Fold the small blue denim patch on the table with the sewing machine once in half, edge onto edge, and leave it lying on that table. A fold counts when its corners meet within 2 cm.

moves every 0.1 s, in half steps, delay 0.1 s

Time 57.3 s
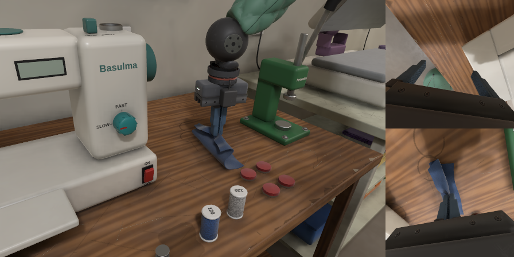C526 R519578396500600500594500535002e607431403 L418558264500600500513500599110e446519141

R512524501e478516514
R507512500e480512510
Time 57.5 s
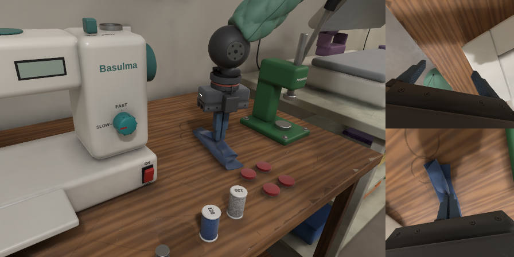C526 R521582396500600500594500534002e606433404 L418558264500600500513500599110e446519142

Re486512510
R502496497
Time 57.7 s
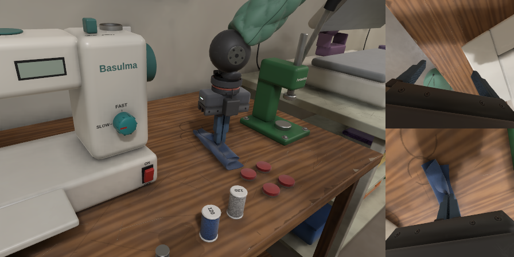C526 R521583397500600500594500534002e605432404 L418558264500600500513500599110e446519142

hold
hold
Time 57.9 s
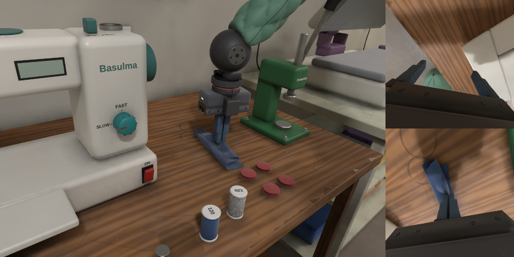C526 R521583396500600500594500534002e605432404 L418558264500600500513500599110e446519142

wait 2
R498496499
hold
